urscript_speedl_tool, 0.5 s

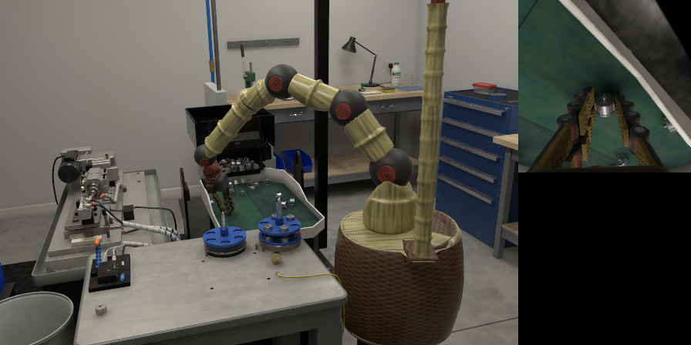R -163 718 1776, 18 91 38, -90 0 43, 26. Base. Camera 690, -1 31 95, 100 4 0

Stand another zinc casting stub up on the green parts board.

speedl(in_tool([-0.007, 0.000, -0.009, 0.00, 0.47, 0.00]), a=5)
rq_move(255)
set_base([0.000, 0.000, 0.000])
